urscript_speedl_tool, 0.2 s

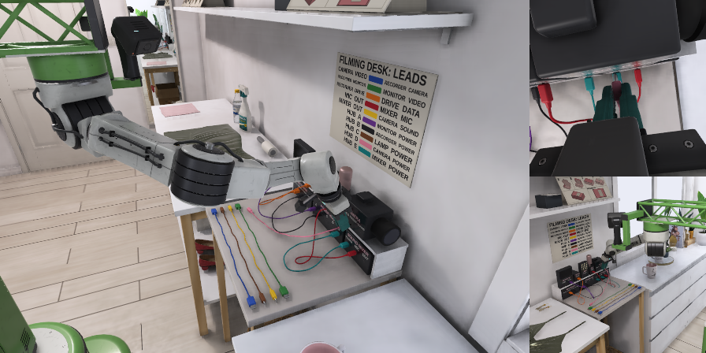R 222 563 739, 39 91 15, 35 0 -94, 11. Base. Camera 1492, 0 48 88, 100 1 0

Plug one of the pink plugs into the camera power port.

speedl(in_tool([0.008, 0.001, 0.002, 0.00, 0.00, 0.00]), a=5)
rq_move(255)
set_base([0.000, 0.000, 0.00])
